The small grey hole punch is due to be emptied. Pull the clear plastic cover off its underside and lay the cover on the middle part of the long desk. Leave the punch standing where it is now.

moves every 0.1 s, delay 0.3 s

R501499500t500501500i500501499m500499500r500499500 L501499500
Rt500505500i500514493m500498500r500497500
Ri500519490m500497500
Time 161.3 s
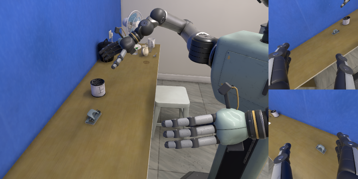C531 R471589463426557464457500590126t500425645i523574647m500574647r477574647e575569539 L531585342416540537552542574126t500576645i523426647m500426647r477426647e636597275

R502499500i500518490m500497500r500496500
Ri500517488r500495500
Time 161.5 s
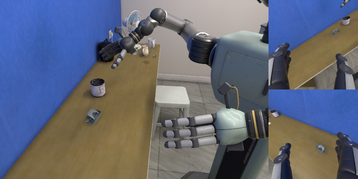C531 R471589463426557464457500590126t500426645i523576645m500573647r477572647e575569539 L531584342416540537553542574126t500576645i523426647m500426647r477426647e636597275

Ri500514490r500495501
Rr500494500
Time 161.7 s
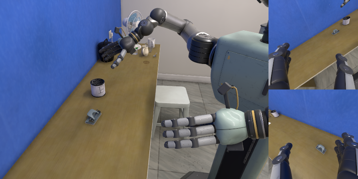C531 R471589463426557464457500590122t500430645i523591637m500570647r477569647e575569539 L531584342416540537553542574126t500576645i523426647m500426647r477426647e636597275

Rr500494500
Rt500499500r500494500
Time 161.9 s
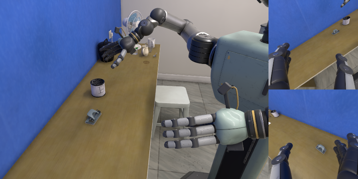C531 R471589463426557464457500590122t500430645i523599632m500569647r477567647e575569539 L531584342416540537552542574126t500576645i523426647m500426647r477426647e636597275

Rr500494500
Rr500494500
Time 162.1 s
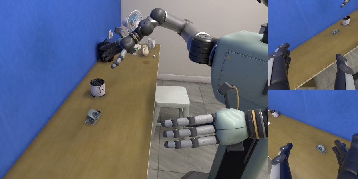C531 R471589463426557464457500590122t500430645i523603628m500569647r477563647e575569539 L531584342416540537552542574126t500576645i523426647m500426647r477426647e636597275

Rr500495499
hold
hold
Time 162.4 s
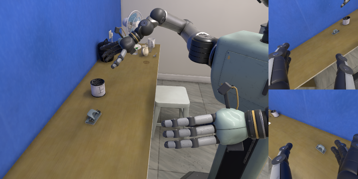C531 R471589463426557464457500590123t500429645i523604628m500569647r477557647e575569539 L531584342416540537552542574126t500576645i523426647m500426647r477426647e636597275

hold
hold
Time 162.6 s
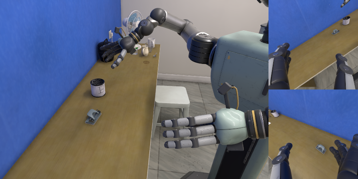C531 R471589463426557464457500590123t500429645i523604628m500569647r477554646e575569539 L531584342416540537552542574126t500576645i523426647m500426647r477426647e636597275

R503498500
hold
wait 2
